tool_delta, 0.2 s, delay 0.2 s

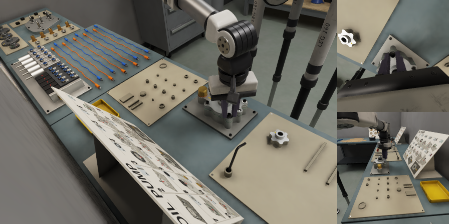R 116 462 434, 1 100 0, -100 1 -3, 16. Base. Camera 527, -9 71 70, 99 13 0

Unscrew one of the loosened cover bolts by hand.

R500500500500500500492
